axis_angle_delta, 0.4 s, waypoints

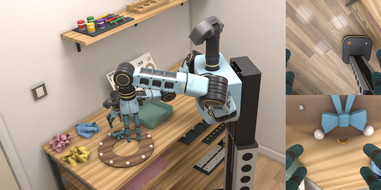R 556 -286 89, 9 -28 -95, 96 28 1, 80, tips 18 -48 131, 19 48 131, -19 48 131, -19 -48 131. L 452 358 524, 0 0 -100, 0 -100 0, 112, tips 19 66 131, 19 -66 131, -19 -66 131, -19 66 131. Base. Camera 422 1307 1242, -2 -85 -53, -99 9 -10

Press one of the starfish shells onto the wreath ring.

right position: -11.8 -10.8 1.3; rotation: 0.19 0.04 -0.98 19.7; gripper: 8.0; thumb: 0.0 0.0 0.0; index: 0.0 0.0 0.0; middle: 0.0 0.0 0.0; ring: 0.0 0.0 0.0
left position: 0.0 -0.1 0.0; rotation: 0.62 -0.78 -0.01 0.1
base: 0.0 0.0 0.0
